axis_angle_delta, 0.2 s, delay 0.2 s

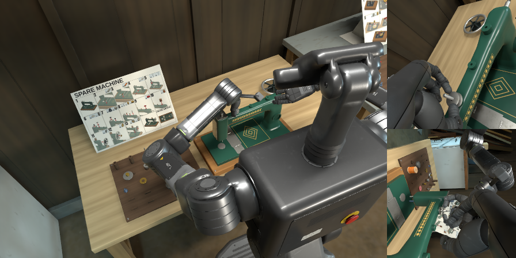R 400 -213 280, 66 32 -68, -27 94 19, 10, tips 15 29 124, 15 64 125, 6 43 75, -10 40 66, -22 39 59. L 472 -70 222, 2 -1 -100, -82 57 -3, 10, tips 17 -29 107, 18 -64 109, 6 -45 64, -10 -42 57, -22 -42 52. Base. Camera -245 318 1036, 64 -18 -75, -36 -93 -8

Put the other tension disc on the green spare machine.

right position: 0.0 0.0 0.0; rotation: -0.79 -0.61 -0.02 0.1; gripper: 1.0; thumb: 0.0 0.0 0.0; index: -0.1 0.1 0.1; middle: 0.0 0.0 0.0; ring: 0.0 0.0 -0.1; little: 0.0 0.0 0.0
left position: 0.0 0.0 0.2; gripper: 0.0; thumb: -0.1 -0.1 -0.1; index: 0.1 0.6 -0.3; middle: 0.0 0.0 0.0; ring: 0.0 0.1 0.1; little: 0.0 0.0 0.0
base: 0.0 0.0 0.0
